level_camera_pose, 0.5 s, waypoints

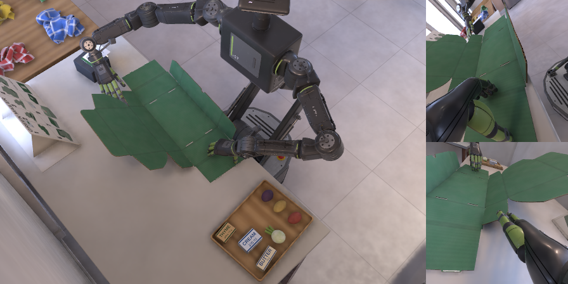R -410 1709 1281, 32 95 7, 31 -3 -95, 29, tips 55 104 74, 27 143 97, 4 154 102, -18 145 97, -40 123 85. L 69 1710 925, -2 100 -1, 84 1 -54, 88, tips 15 5 125, 21 -98 125, 4 -98 125, -13 -99 121, -28 -97 106. Base. Camera 2506, 1 87 50, 100 -1 0
R398927570532595507531497405029t500500500i500500500m500500500r500500500l500500500 L517927481498600499584501446088t500500500i500500500m500500500r500500500l500500500 B500500500

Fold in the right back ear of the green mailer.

R397927570531595507531497405029t499500500i501499501m500499500r500499500 L517925481503600498584496446088t501500499i500501501m500500503l500499499
